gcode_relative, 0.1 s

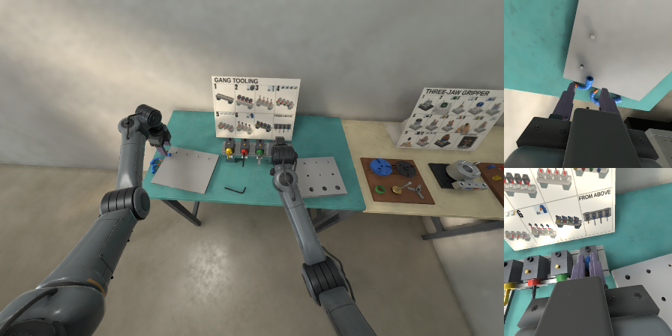R 707 33 1003, 75 16 -64, 20 -98 -1, 11. L 598 554 933, -2 14 -99, -98 -20 0, 47. Base. Head 15 60. Camera 225 17 1590, 49 13 -86, 26 -97 0

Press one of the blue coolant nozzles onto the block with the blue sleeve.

T1 G91 G1 X0.0 Y0.0 Z0.0 A0.0 B0.0 C0.0 S0.3
